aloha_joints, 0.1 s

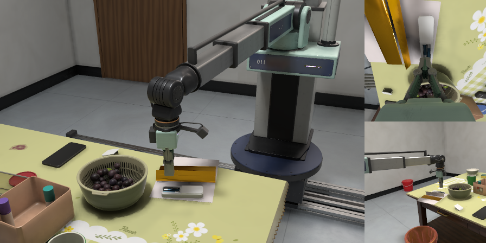R joints 10 86 200 188 0 -86 61, 881 -150 76, 0 0 -100, 95 33 0, 0. Torso joints 405. Camera 1691 247 637, -83 -36 -42, -39 92 -2
[0.180, 1.498, 0.200, 0.188, 0.002, -1.502, 1.059, 0.00, 0.405]

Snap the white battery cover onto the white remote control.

[0.248, 1.539, 0.196, 0.184, 0.054, -1.552, 1.041, 0.42, 0.405]
